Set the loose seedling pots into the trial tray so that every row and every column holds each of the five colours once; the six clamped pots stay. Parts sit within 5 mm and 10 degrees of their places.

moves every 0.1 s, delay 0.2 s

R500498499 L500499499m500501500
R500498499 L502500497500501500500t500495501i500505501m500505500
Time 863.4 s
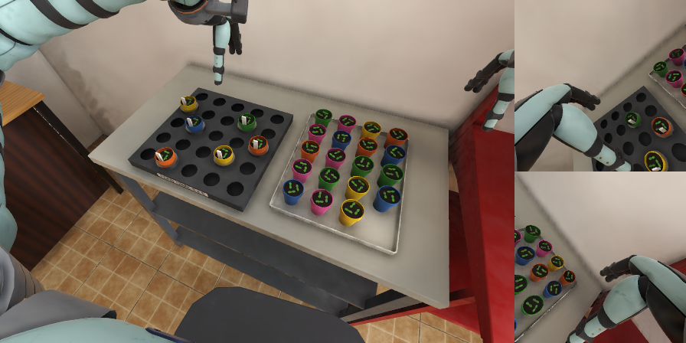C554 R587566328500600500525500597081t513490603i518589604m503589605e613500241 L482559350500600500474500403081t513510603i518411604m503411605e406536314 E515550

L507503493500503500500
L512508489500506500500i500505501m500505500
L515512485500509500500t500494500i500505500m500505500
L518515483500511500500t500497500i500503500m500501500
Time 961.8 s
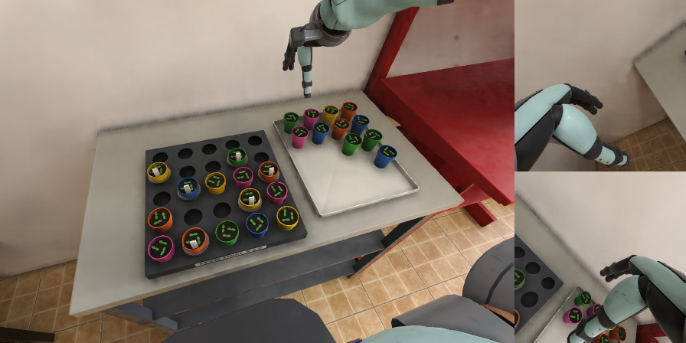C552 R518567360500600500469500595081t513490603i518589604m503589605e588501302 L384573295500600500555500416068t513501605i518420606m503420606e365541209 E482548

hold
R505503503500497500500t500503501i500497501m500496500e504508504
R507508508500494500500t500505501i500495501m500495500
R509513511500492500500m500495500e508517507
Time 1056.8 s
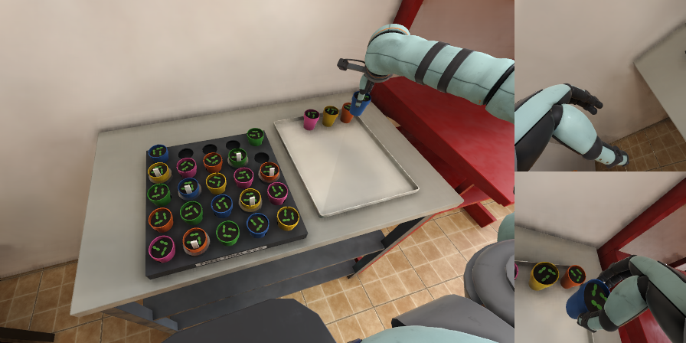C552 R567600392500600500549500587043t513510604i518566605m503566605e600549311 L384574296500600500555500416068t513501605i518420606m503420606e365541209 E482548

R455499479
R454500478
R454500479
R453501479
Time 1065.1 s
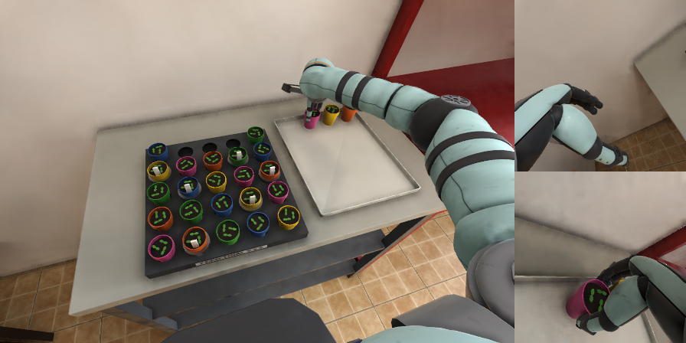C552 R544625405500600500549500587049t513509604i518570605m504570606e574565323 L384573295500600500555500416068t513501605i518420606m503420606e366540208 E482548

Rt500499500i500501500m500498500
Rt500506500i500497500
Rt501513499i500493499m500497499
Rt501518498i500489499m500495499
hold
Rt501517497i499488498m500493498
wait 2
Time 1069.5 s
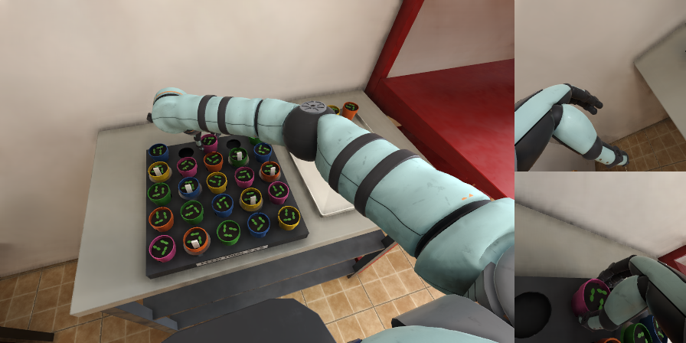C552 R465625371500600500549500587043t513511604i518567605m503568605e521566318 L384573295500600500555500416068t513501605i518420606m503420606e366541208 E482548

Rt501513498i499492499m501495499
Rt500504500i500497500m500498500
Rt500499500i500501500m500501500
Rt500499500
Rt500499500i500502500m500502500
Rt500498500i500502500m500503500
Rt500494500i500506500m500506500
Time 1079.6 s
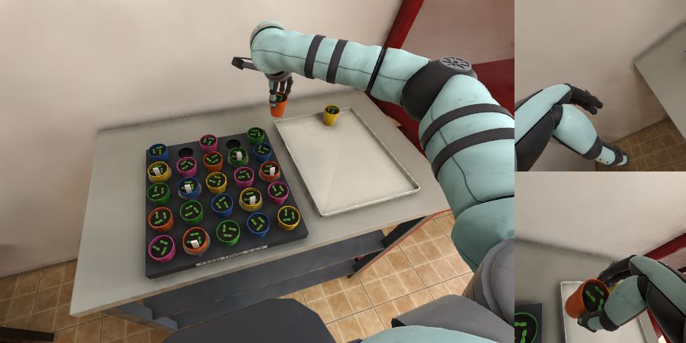C552 R509599386500600500549500587043t512511604i518567605m503566605e561552327 L384573295500600500555500416068t513501605i518420606m503420606e366541208 E482548

R466501486
R470505487
R473510487
R479516489
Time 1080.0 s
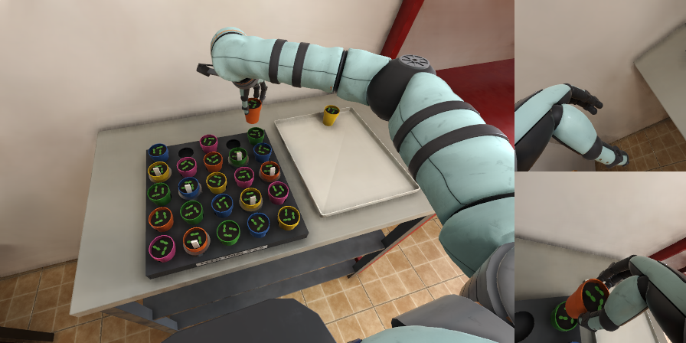C552 R492600380500600500549500587043t512511604i518567605m503566605e548552328 L384573295500600500555500416068t513501605i518420606m503420606e366541208 E482548

R485520491
R492522494
R496522496
R499521498
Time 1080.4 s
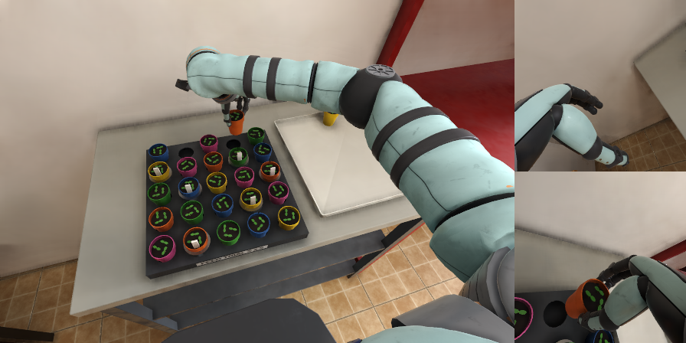C552 R483609375500600500549500587043t512511604i518567605m503566605e541557326 L384573295500600500555500416068t513501605i518420606m503420606e366541208 E482548

R500518500
R501516500
R501513499
R502510499
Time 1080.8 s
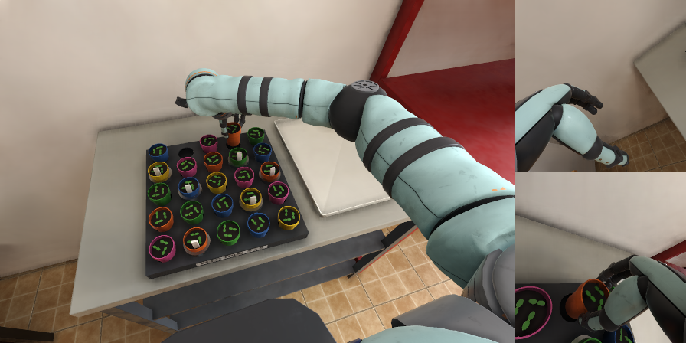C552 R482618375500600499549500587043t512511604i518567605m503566605e539563325 L384573295500600500555500416068t513501605i518420606m503420606e366541208 E482548

R502509499
R502507499
R501504499
hold
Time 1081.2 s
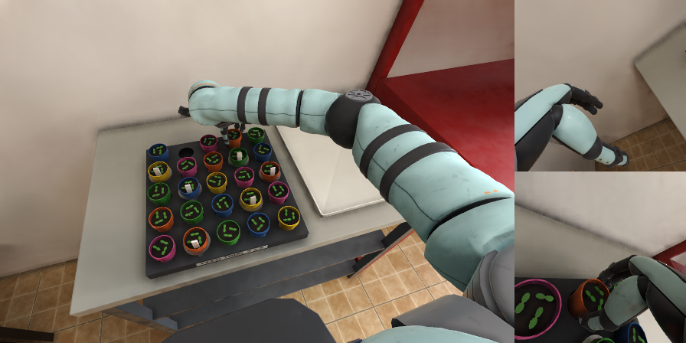C552 R482624375500600500549500587043t512511604i518567605m503566605e539565325 L384573295500600500555500416068t513501605i518420606m503420606e366541208 E482548

hold
Rt502513498i499492499m501496499
Rt501504500i500497500m500499500
Rt500499500i500501500m500501500
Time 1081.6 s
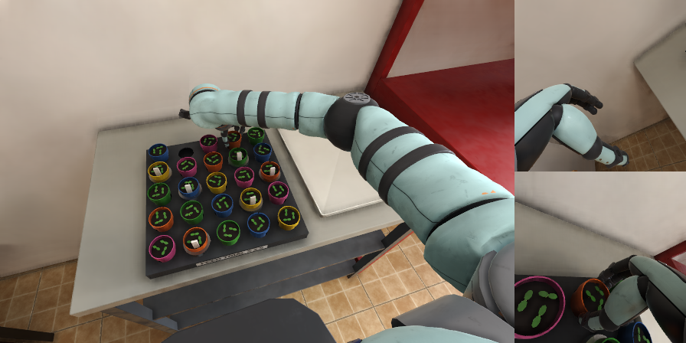C552 R482625375500600500549500587043t512511604i518567605m503566605e539566325 L384573295500600500555500416068t513501605i518420606m503420606e366541208 E482548

Ri500501500m500501500
Rt500499500i500502500m500502500
Rt500498500i500502500m500503500
Rt500495500i500506500m500506500
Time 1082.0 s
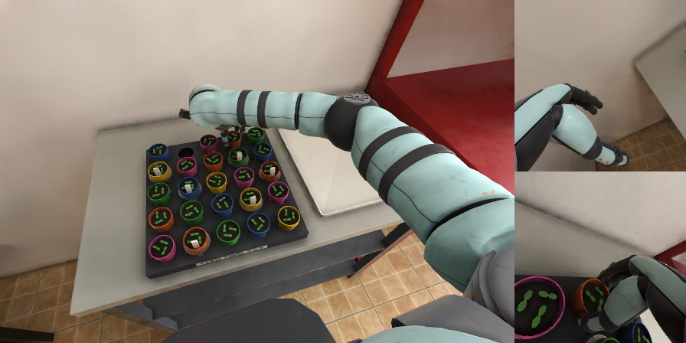C552 R482625375500600500549500587049t512508604i518569605m503569605e539566325 L384573295500600500555500416068t513501605i518420606m503420606e366541208 E482548

Rt500490500i500510500m500510500
hold
Rt500495500m501506500
Ri499502500
hold
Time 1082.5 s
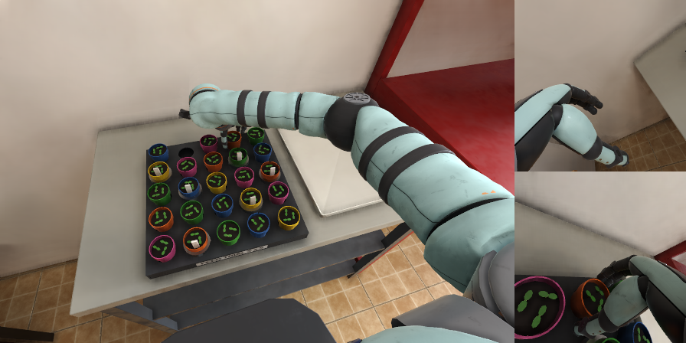C552 R482625375500600500549500587067t512499605i518579605m503579605e539566325 L384573295500600500555500416068t513501605i518420606m503420606e366541208 E482548

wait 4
R502499499
R503499500
hold
hold
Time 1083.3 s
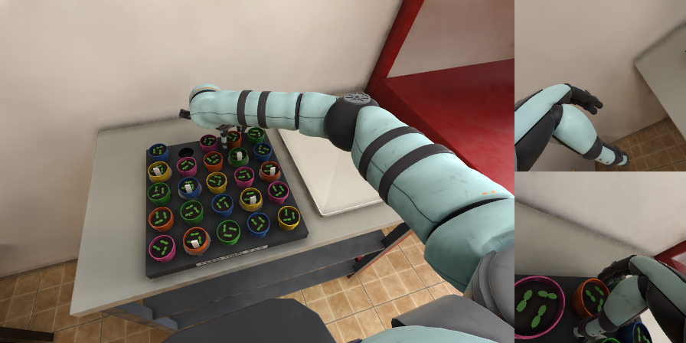C552 R483625375500600500549500587068t512499605i517580605m504580605e539566325 L384573295500600500555500416068t513501605i518420606m503420606e366541208 E482548

hold
R501492498
R501485498
R501479498
R503474499e502484503
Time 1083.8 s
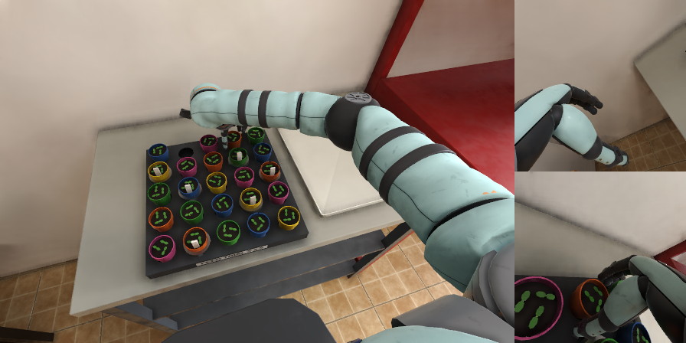C552 R483623375500600500549500587068t512499605i517580605m504580605e540564325 L384573295500600500555500416068t513501605i518420606m503420606e366541208 E482548

R508469502500499500500
R515467505500497500500
R527474510500495500500
R538481516500493500500
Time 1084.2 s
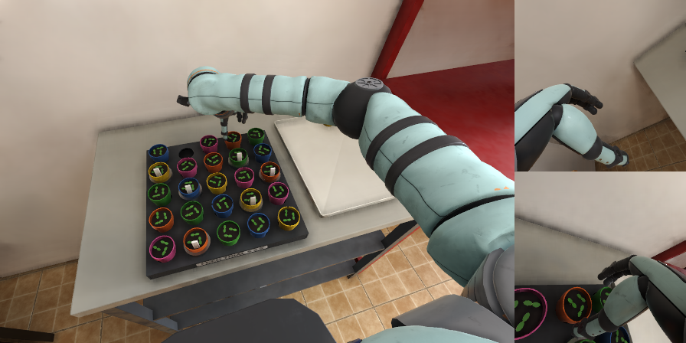C552 R485612376500600500547500588068t512499605i517580605m504580605e545557327 L384574295500600500555500416068t513501605i518420606m503420606e366541208 E482548

R545489519499491500500
R547495519499490500500
R547497519500490500500
R547498519500489500500
